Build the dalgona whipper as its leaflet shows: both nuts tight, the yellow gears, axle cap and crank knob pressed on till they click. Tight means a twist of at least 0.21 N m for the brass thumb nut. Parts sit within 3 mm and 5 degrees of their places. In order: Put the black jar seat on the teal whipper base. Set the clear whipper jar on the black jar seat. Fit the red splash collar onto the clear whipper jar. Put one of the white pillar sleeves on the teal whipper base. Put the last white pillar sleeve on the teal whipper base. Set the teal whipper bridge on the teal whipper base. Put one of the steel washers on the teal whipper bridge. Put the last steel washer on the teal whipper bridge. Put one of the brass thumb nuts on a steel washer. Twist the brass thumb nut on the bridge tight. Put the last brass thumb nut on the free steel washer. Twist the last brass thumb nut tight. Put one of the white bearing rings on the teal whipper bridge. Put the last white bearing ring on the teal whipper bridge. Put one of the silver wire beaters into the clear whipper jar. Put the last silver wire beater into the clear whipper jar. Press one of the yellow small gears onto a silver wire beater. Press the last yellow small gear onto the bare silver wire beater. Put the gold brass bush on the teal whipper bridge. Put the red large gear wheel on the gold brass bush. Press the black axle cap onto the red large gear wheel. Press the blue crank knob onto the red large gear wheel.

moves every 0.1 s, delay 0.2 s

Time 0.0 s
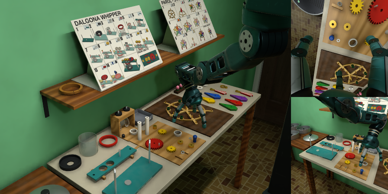C527 R555690576499600500435499576148t500416653i573542653m427542653e562610530

hold
R497500499500496500500
R494500499500489500500
R491499498500485500500
R490498498500484500500
R491499497500485500500
R491500497500484500500
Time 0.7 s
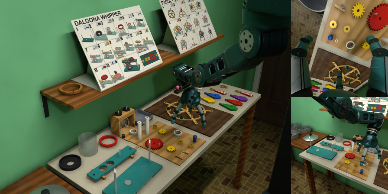C527 R551690575499600500422499562148t500416653i573542653m427542653e560613527

R491500499500484500500
R491500499500484500500
R491500499500485500500
R491500499501485500500
R490500498500484500500
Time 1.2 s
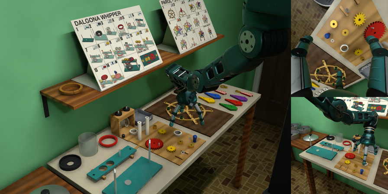C527 R547690574499600499407499537148t500416653i573542653m427542653e557617522

R490500498500484500500
R490499498500484500500
R490499497500484500500
R490499498501485500500
R490499499501485500500
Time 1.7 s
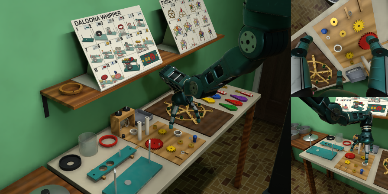C527 R541689573499600499400499507148t500416653i573542653m427542653e554620517

R493500499500488500500
hold
hold
R500500499500499500500
R497497493500494500500
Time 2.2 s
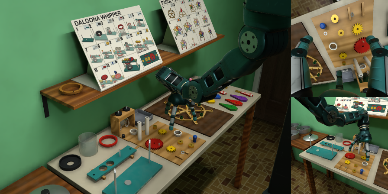C527 R538689572500600499400499491148t500416653i573542653m427542653e553622515

R494494487500488500500t500501500i499500500m501500500
R493492484500485500500
R493492483500485500500
R493492483500485500500
R492492484500484500500i499500500m501500500
